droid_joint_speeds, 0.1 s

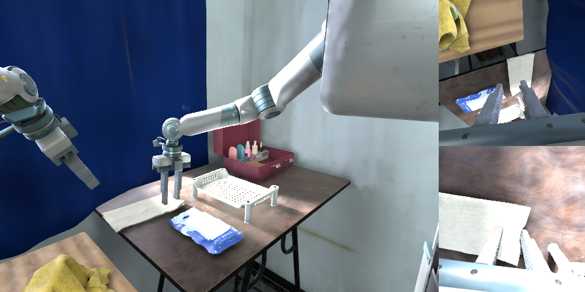R joints 49 29 -69 72 59 -73 58, 650 -216 15, 3 8 -100, -32 -94 -8, 39. L joints 73 39 -92 94 -87 49 -61, 642 91 212, 9 -54 -84, 93 -25 26, 39. Torso joints 877. Base. Camera 70 454 461, 47 -84 -27, -87 -49 1

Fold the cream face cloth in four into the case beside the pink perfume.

[-0.02, 0.01, 0.00, 0.02, -0.01, 0.01, 0.01, 0.70, 0.00, 0.00, 0.00, 0.01, -0.01, 0.00, 0.01, 0.70, 0.000, 0.000, 0.000, 0.00]
